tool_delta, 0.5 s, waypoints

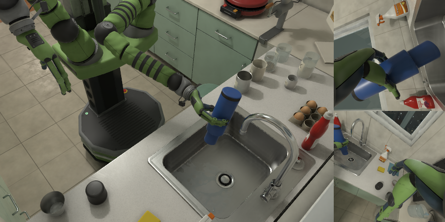R -339 592 643, 0 100 0, 67 0 -74, 118, tips 15 -28 141, 23 110 144, 6 110 144. L 236 868 730, 96 19 -22, 18 25 95, 77, tips 16 5 145, 24 -87 144, 6 -88 144. Camera 1046, 0 76 65, 100 -1 0

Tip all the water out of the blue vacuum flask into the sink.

R500500500500500500500 L501499499500501499485t501472503i498528495m500515496
